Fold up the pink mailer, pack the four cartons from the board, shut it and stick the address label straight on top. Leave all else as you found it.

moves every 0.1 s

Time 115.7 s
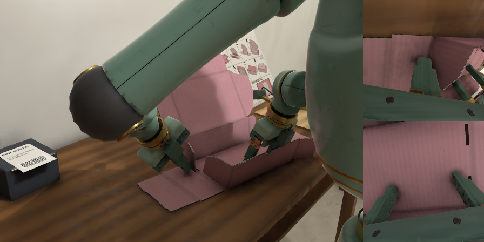C523 R551610458475593526574501568090e634570433 L509611445551579534561439550000e480539357

L505500503498500502500
L503500503
hold
L500500501
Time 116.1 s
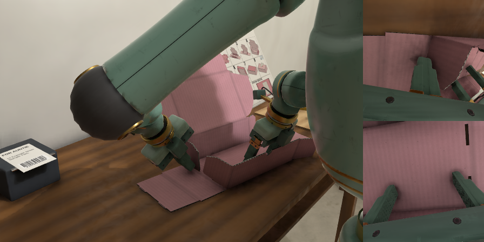C523 R551610458475593526574501568090e634570433 L510611445550581532563441551000e479539358

hold
hold
hold
L501500500
L503500499500500501500
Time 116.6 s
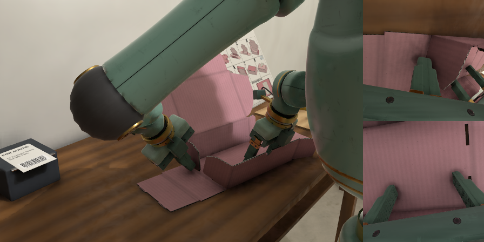C523 R551610458475593526574501568090e634570433 L510610445549581532563441551000e480539358

L505500499499500501500
L505500499499500501500
L505499499499500501500
L505500498499500501500
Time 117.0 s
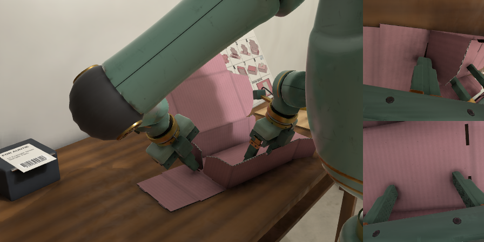C523 R551610458475593526574501568090e634570433 L513610445548582531564443552000e479539357

L506500498499500501500
L506500499499500501500
L505500499498500501500
L505500500
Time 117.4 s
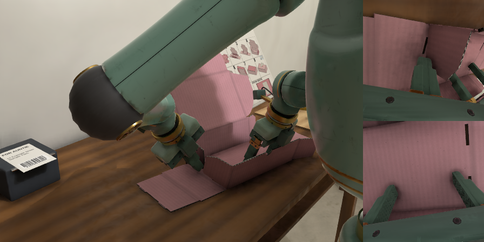C523 R551610458475593526574501568090e634570433 L515610444546583530565445553000e479539357

L504500502499500501500
L503500504499500502500
L503500505499500502500
L503500506499500501500
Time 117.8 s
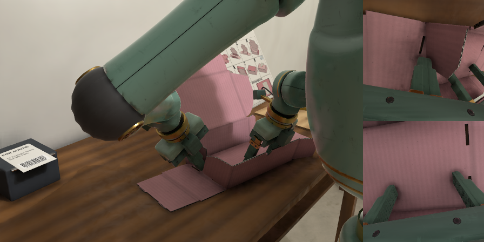C523 R551610458475593526574501568090e634570433 L517610445544585529566447554000e480540358

L502500506499500501500
L502500506498500502500
L502500506
L502500506499500501500
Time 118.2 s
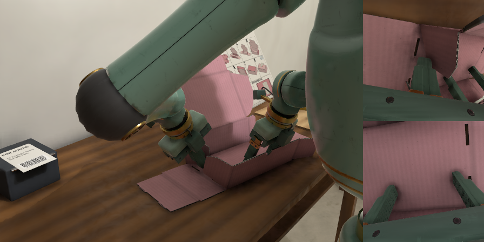C523 R551610458475593526574501568090e634570433 L518610447542586527567450555000e480541361

L501500506499500501500
L501500506499500501500
L501500506499500501500
L501500507499500501500
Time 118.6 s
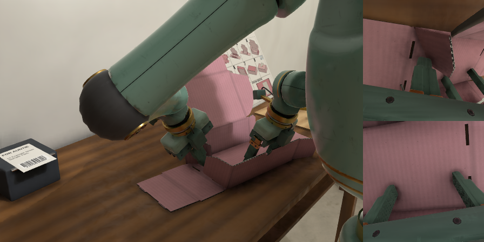C523 R551610458475593526574501568090e634570433 L518610449541588526568452556000e481542363

L501500507499500501500
L501500506499500501500
L500500506499500501500
L499500507499500502500
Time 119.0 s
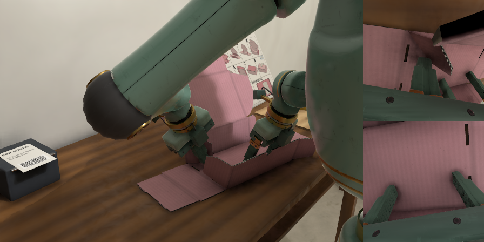C523 R551610458475593526574501568090e634570433 L519610452539589524569454556000e481543366

L499500507499500502500
L499500507499500501500
L499500506499500501500
L498500506499500501500
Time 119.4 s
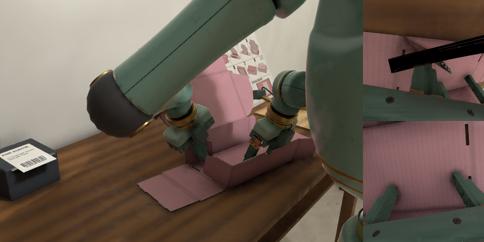C523 R551610458475593526574501568090e634570433 L519610454538590523570456557000e481544369

L498500506
L498500506
L499500505500500501500
hold
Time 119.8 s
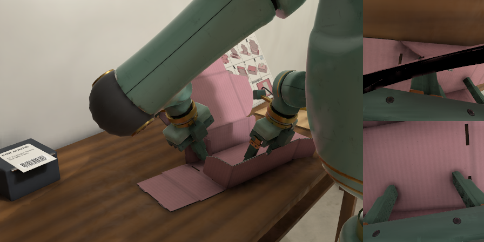C523 R551610458475593526574501568090e634570433 L518610456536590523570458557000e482544371

hold
hold
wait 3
L503493495498500502500
L508486490496500504500
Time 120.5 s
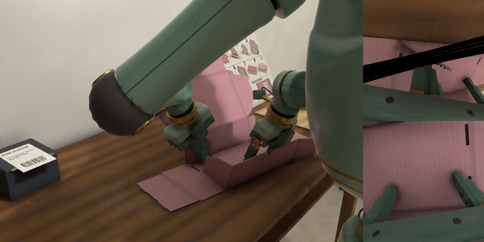C523 R551610458475593526574501568090e634570433 L519609455535591522571459557000e481544371

L508481488495500506500
L506479490494500506500
L503477491494500506500
L500477492495501505514
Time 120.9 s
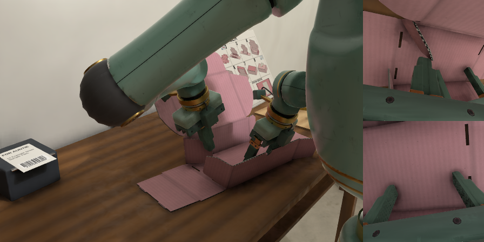C523 R551610458475593526574501568090e634570433 L522600451527595515574469560000e478540372

L497478492495501505506
L494480491495500505513
L490484488496500505500
L487489486496500505513
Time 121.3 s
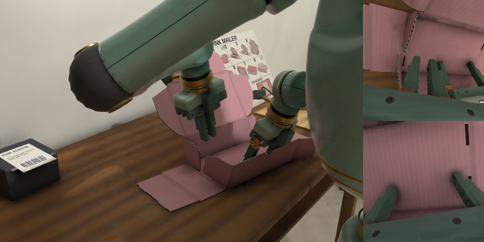C523 R551610458475593526574501568090e634570433 L520592446520598510576478561013e475535372

L483493484496500504500
L481496482496500504515
L479499481496500504500
L479501481496500504521
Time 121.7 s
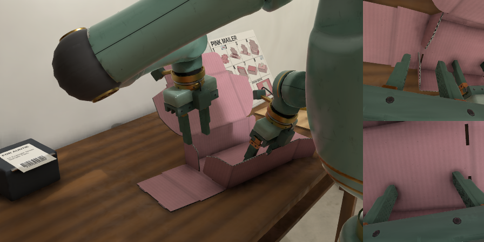C523 R551610458475593526574501568090e634570433 L512590439514599505577486562042e472529367

L480503482496500504500
L481505482496500504524
L482509483497500504500
L483513484497500503517
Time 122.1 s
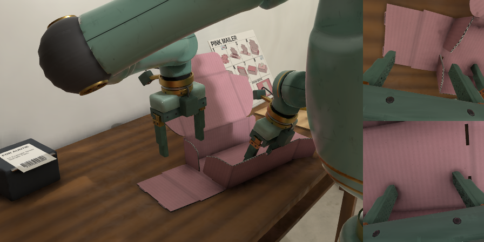C523 R551610458475593526574501568090e634570433 L504592431508600500578494563087e470525362

L485516487498500502500
L488519490498500502506
L492522494
L496524497499500501500
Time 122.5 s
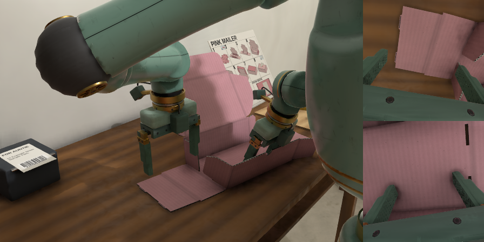C523 R551610458475593526574501568090e634570433 L499600426505600497578498563110e471526359

L498525499
L499526500
L500527501
L501525502
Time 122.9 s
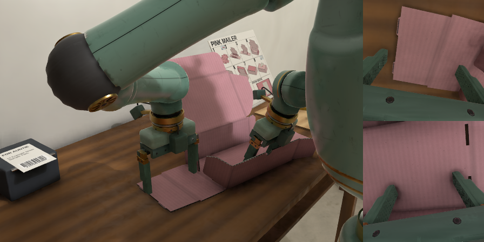C523 R551610458475593526574501568090e634570433 L499611426505600497578498563110e474531360

L501516502
hold
hold
L499500500
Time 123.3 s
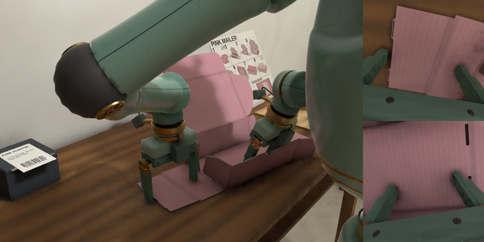C523 R551610458475593526574501568090e634570433 L499615426505600497578498563110e475533360

hold
L499501501
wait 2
L499501501
hold
L500502500
hold
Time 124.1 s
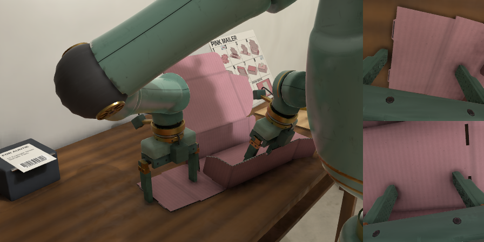C523 R551610458475593526574501568090e634570433 L499616426504600497578499563110e475533360

hold
L500501501
L501501502
L502501503
L503501503
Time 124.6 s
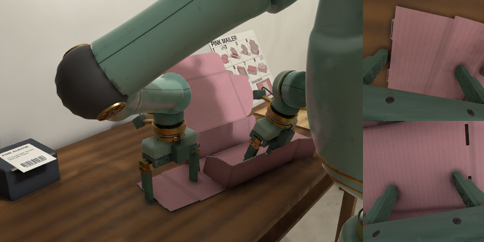C523 R551610458475593526574501568090e634570433 L499616426504600496578499563110e475533361

hold
hold
L501501502
L502501502
hold
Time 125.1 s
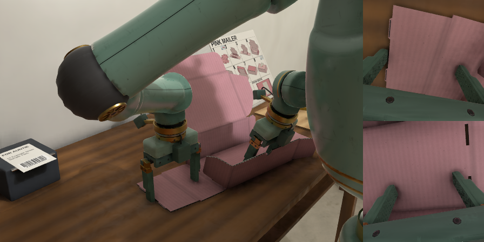C523 R551610458475593526574501568090e634570433 L500616427504600496578499563110e475534361

L501501502
L502501502
hold
L501501502
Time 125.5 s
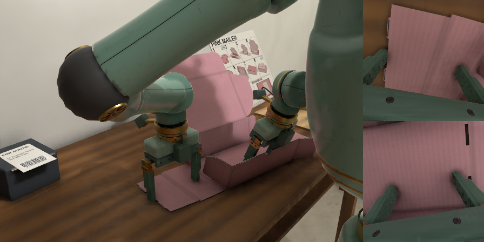C523 R551610458475593526574501568090e634570433 L500616427504600496578499563110e475534361

hold
L502501502
L502501503
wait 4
L503500503
L503498503
L503497503
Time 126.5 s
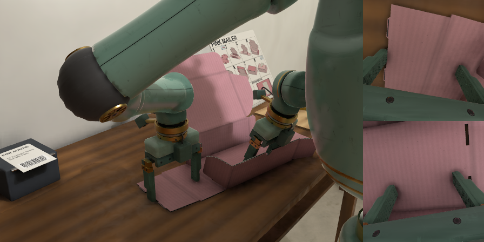C523 R551610458475593526574501568090e634570433 L500615427504600496578500563110e475534362

L503496503
L503495503
L504494504
L504493504
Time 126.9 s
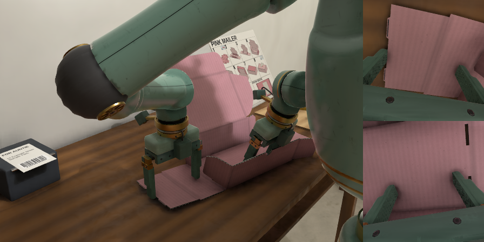C523 R551610458475593526574501568090e634570433 L501614427504600496578500563110e475533362

L504493504
L505493505
L505493505
L506492505
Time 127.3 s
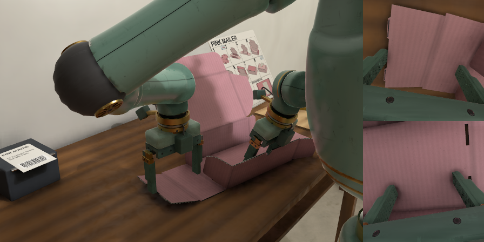C523 R551610458475593526574501567090e634570433 L501611428503600496578500563110e474532362

L506492506
L506493506
L507493506
L507493506
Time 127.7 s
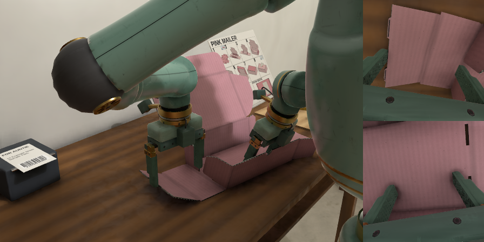C523 R551610458475593526574501567090e634570433 L502607428503600496578500563110e474532363

L508494507
L508494507
L508495507
hold
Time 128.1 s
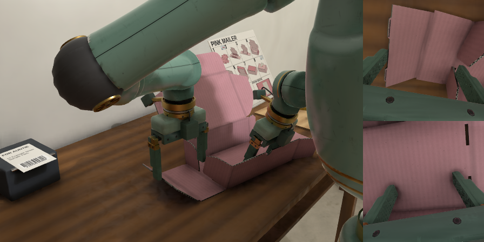C523 R551610458475593526574501567090e634570433 L504604430503600495578501563110e473532364

hold
hold
L496505498502500498495
L488508492501500498484
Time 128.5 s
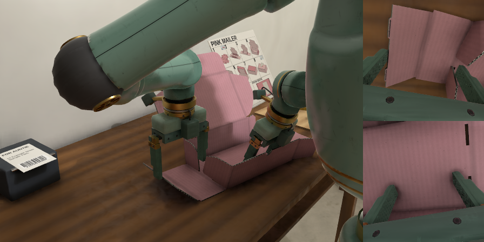C523 R551610458475593526574501567090e634570433 L503604429503600496578500563106e473531363

L482507487501500499500
L480504486500501500485
L478500485499501501500
L478500484499500501489
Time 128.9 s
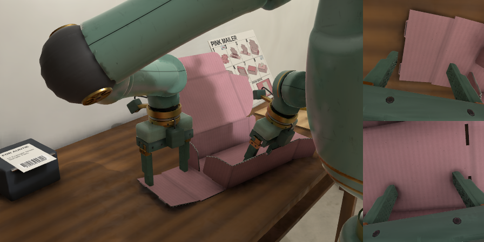C523 R551610458475593526574501567090e634570433 L497606424503600496578500562080e472527358

L478501484499500501500
L478502484499500501491
L479503486
L481505487500500501496
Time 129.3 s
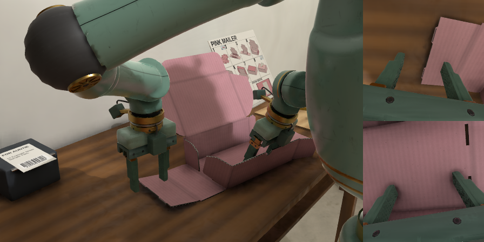C523 R551610458475593526574501567090e634570433 L487607417502600494578502562060e471521352

L484509489
L487514491
L492518495
L496520498
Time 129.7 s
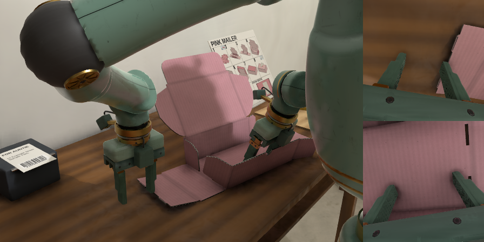C523 R551610458475593526574501567090e634570433 L481612413501600495578503562056e471520350

L499514500
hold
hold
hold
L500500501
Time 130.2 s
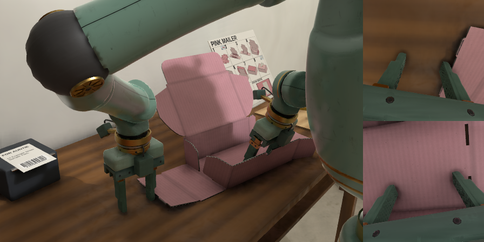C523 R551610458475593526574501567090e634570433 L481616413501600495578503562056e472522351

L502500503
L503499504
L503497504
L502495503
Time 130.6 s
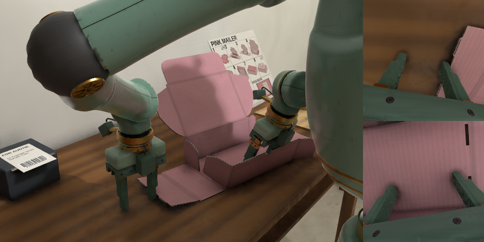C523 R551610458475593526574501567090e634570433 L482615413500600494578503562055e472523351

L502495503
L502495503
L502495503500500499500
L502495503
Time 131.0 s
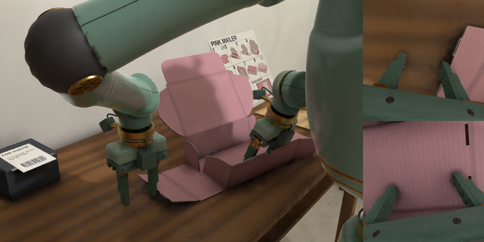C523 R551610458475593526574501567090e634570433 L483613414501600494578503562055e471522351

L502495503
L503495503
L503494503
L503494503
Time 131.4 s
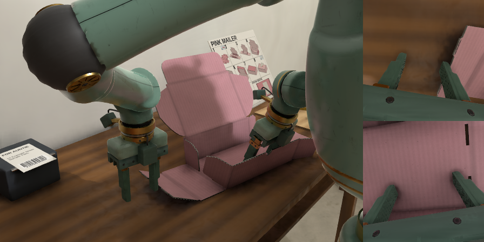C523 R551610458475593526574501567090e634570433 L483610414501600494578503562055e471521351

L503495503
L503496503
L503495503
L503495503
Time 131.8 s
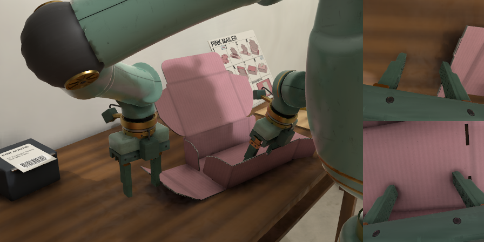C523 R551610458475593526574501567090e634570433 L484608415501600494578503562055e471520351

L503495503
L503495503
L502495503
L503496503
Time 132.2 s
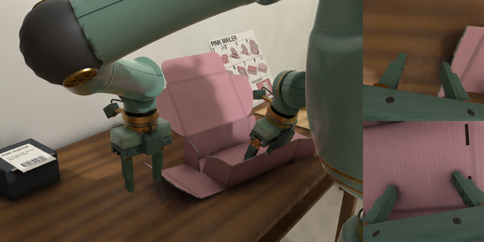C523 R551610458475593526574501567090e634570433 L485606416501600494578503562055e470519351

L503496503
L503495503
L503495503
L503495503
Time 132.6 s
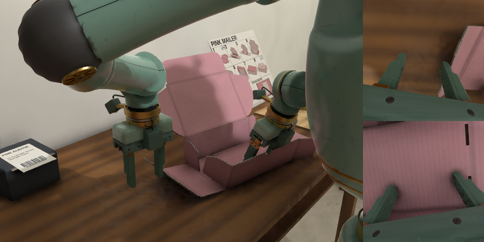C523 R551610458475593526574501567090e634570433 L486603416501600494578503562055e470519351

L503496503
L503496503
L503495504
L504495504
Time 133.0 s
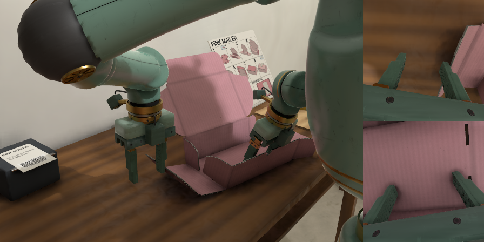C523 R551610458475593526574501567090e634570433 L487602417501600494578503562055e470518352

L504496504
L503496504
L503496504
L503496504
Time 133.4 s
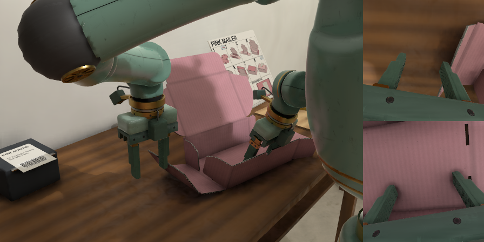C523 R551610458475593526574501567090e634570433 L488599418501600494578503562055e470518352

L503496504
L503496504
L504496504
L504496504
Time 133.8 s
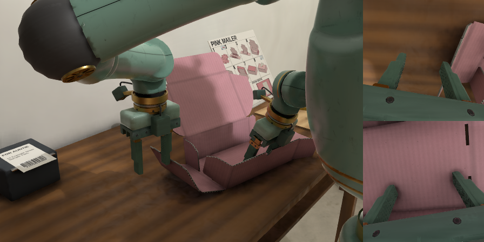C523 R551610458475593526574501567090e634570433 L490597419501600494578503562055e469519353

L503496504
L503497504
L503497504
L504496504
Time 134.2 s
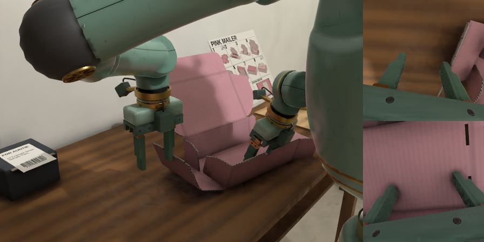C523 R551610458475593526574501567090e634570433 L491596420501600494578503562055e469519354

L504496504
L504497504
L503497504
L503497504
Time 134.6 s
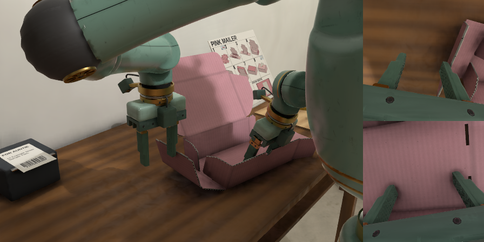C523 R551610458475593526574501567090e634570433 L493594421501600494578503562056e469519355

L504497505
L504497505
L503497504
L503497504
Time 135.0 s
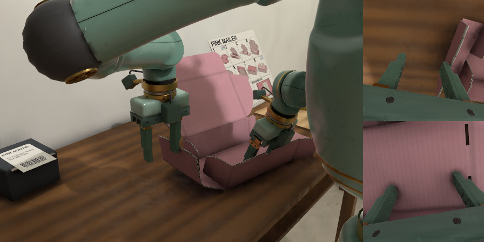C523 R551610458475593526574501567090e634570433 L494593423501600494579503562056e469520356

L503497504
L503497504
L503497504
L504497505
